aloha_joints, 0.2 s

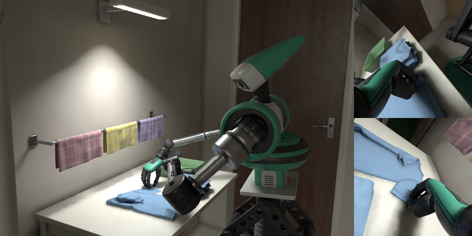R joints 65 40 -78 75 99 -43 -43, 558 -108 835, 2 8 -100, 44 90 8, 14, tips 16 34 123, 21 62 124, 4 64 125, -12 60 121, -28 62 109. L joints 44 36 -67 110 70 -62 -36, 342 -18 835, 1 0 -100, 9 100 0, 11, tips 15 -35 123, 21 -60 125, 4 -61 124, -12 -57 122, -28 -59 109. Torso joints 295. Base. Camera -149 1234 1414, 39 -91 -15, -92 -40 1
[0.767, 0.627, -1.162, 1.915, 1.228, -1.084, -0.625, 0.11, 0.015, -0.035, 0.123, 0.021, -0.060, 0.125, 0.004, -0.061, 0.124, -0.012, -0.057, 0.122, -0.028, -0.059, 0.109, 1.134, 0.692, -1.365, 1.311, 1.725, -0.756, -0.757, 0.14, 0.016, 0.034, 0.123, 0.021, 0.062, 0.124, 0.004, 0.064, 0.125, -0.012, 0.060, 0.121, -0.028, 0.062, 0.109, 0.295, 0.000, 0.000, 0.000]

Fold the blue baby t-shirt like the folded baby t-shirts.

[0.763, 0.636, -1.160, 1.918, 1.234, -1.083, -0.632, 0.00, 0.018, -0.060, 0.112, 0.020, -0.045, 0.119, 0.005, -0.053, 0.121, -0.012, -0.058, 0.122, -0.028, -0.059, 0.109, 1.136, 0.681, -1.364, 1.298, 1.725, -0.758, -0.759, 0.00, 0.019, 0.061, 0.111, 0.020, 0.047, 0.119, 0.004, 0.055, 0.122, -0.012, 0.060, 0.121, -0.028, 0.062, 0.109, 0.295, 0.000, 0.000, 0.000]
